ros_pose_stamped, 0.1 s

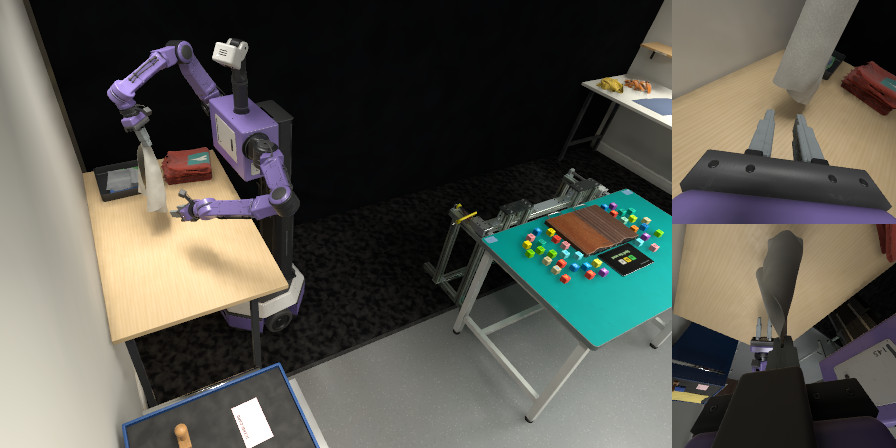R 448 -37 1236, -19 25 -95, -74 -67 -3, 2. L 423 123 991, 36 -80 -48, -91 -42 2, 28. Base. Camera 795 1629 2219, -48 -59 -65, -81 57 8
right_pose: {position: {x: 0.4475, y: -0.0373, z: 1.2364}, orientation: {x: -0.903, y: 0.401, z: 0.138, w: 0.076}}
right_gripper: {position: 0.0019}
left_pose: {position: {x: 0.4226, y: 0.1228, z: 0.9907}, orientation: {x: 0.727, y: -0.458, z: 0.427, w: 0.281}}
left_gripper: {position: 0.0279}
base: {forward: 0.0000, left: 0.0000, turn_left: 0.000}

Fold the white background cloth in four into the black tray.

right_pose: {position: {x: 0.4558, y: -0.0393, z: 1.2372}, orientation: {x: -0.872, y: 0.464, z: 0.133, w: 0.081}}
right_gripper: {position: 0.0000}
left_pose: {position: {x: 0.4269, y: 0.1174, z: 0.9885}, orientation: {x: 0.737, y: -0.442, z: 0.436, w: 0.267}}
